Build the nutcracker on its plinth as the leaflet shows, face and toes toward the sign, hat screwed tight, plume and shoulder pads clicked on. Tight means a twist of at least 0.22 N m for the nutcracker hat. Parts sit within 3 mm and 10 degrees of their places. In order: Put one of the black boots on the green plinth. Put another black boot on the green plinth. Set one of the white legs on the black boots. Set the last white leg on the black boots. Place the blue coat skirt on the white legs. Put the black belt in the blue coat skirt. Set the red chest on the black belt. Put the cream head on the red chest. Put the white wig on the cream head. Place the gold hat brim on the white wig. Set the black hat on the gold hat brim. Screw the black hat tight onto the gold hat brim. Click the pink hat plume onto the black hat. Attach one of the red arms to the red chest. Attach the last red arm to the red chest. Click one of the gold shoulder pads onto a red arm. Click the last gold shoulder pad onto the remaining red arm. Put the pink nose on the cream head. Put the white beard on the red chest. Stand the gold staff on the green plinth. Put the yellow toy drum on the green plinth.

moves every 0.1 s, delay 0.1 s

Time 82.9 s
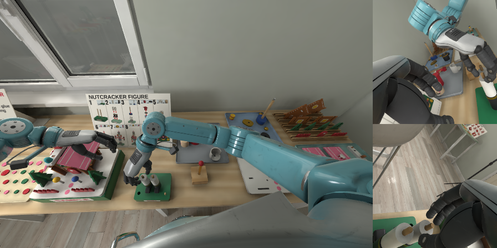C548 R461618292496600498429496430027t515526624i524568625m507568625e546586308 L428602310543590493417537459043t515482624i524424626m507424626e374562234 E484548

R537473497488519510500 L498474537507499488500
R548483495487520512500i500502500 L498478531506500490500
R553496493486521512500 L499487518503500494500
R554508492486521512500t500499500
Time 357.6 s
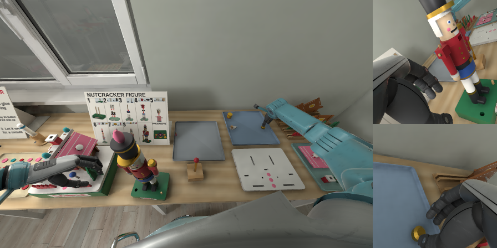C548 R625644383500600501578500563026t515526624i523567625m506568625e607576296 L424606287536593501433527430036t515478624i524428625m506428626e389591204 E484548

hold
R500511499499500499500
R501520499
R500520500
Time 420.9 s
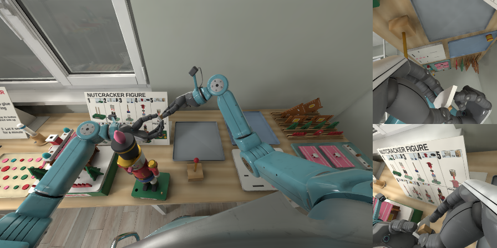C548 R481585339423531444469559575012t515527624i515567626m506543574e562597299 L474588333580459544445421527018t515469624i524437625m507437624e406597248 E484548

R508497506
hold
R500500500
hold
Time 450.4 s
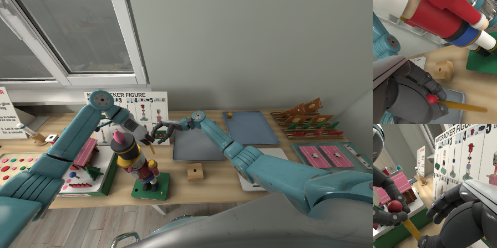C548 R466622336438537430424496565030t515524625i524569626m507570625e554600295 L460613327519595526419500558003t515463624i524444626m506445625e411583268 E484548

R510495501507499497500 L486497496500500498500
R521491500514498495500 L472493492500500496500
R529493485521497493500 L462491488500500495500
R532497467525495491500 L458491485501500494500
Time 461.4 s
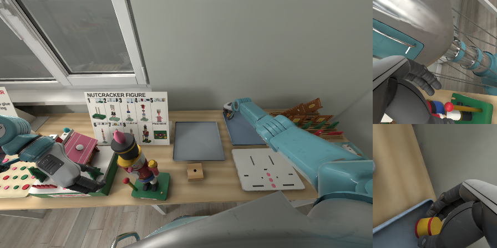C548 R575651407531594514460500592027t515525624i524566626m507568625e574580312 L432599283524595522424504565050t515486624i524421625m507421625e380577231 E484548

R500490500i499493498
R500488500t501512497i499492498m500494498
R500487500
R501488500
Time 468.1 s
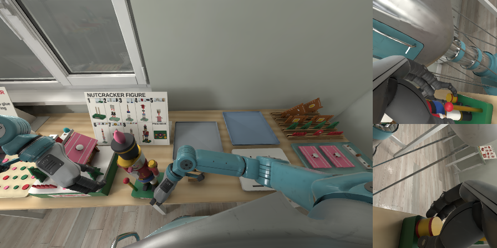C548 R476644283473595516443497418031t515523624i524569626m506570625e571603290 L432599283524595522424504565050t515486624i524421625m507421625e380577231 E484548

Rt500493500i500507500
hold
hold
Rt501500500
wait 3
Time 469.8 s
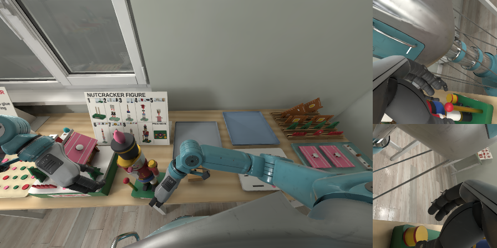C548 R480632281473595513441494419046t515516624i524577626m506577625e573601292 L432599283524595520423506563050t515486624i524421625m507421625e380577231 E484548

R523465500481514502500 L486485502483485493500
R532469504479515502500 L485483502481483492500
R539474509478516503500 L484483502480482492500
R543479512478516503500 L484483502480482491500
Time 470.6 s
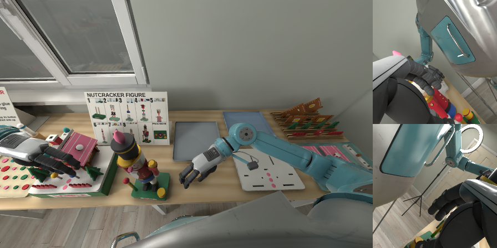C548 R509609286462588471417454468046t515516624i524577626m506577625e608589281 L419584284546588485412547505050t515486624i524421625m507421625e376572228 E484548

R520493507490507501500 L492492500491492496500
R507498503 L497498500
hold
L500501500500500500500
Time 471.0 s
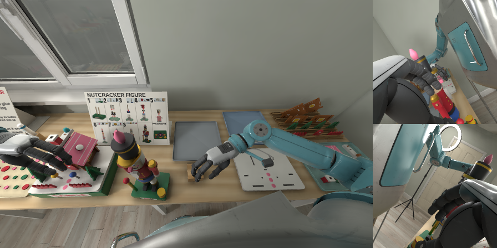C548 R516606288458584465416450481046t515516624i524577626m506577625e617581276 L417581284552583481415551491050t515486624i524421625m507421625e375570226 E484548

L500500500
hold
hold
hold
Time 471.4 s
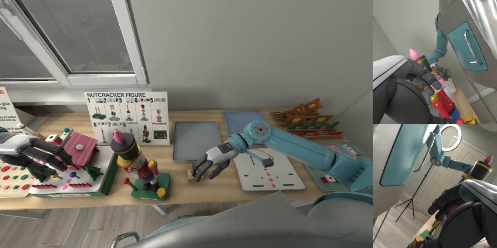C548 R516606288458584465416450481046t515516624i524577626m506577625e617581276 L417581284552583481415551491050t515486624i524421625m507421625e375570226 E484548

hold
hold
hold
hold
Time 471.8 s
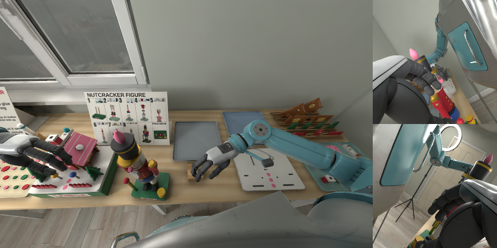C548 R516606288458584465416450481046t515516624i524577626m506577625e617581276 L417581284552583481415551491050t515486624i524421625m507421625e375570226 E484548

done
